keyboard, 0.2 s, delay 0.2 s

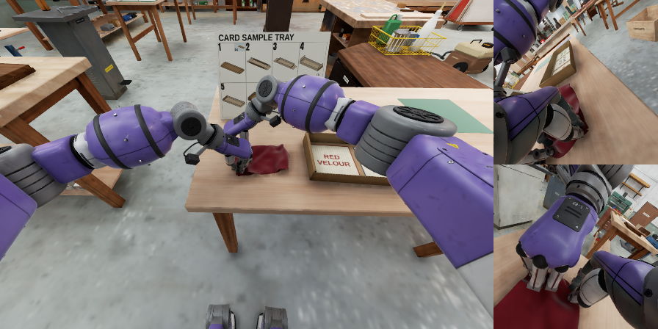R -35 418 390, 0 100 -5, -100 0 -6, 1, tips 15 36 125, 21 52 126, 4 51 126, -13 47 122. L -21 418 312, 2 100 6, -99 2 -14, 0, tips 14 -36 125, 21 -50 125, 4 -50 126, -13 -48 122. Base. Camera 1274, 0 78 62, 100 0 0

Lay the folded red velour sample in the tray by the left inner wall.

R> d2 r13 x1 middle 0 0 -1 L> d2 r12
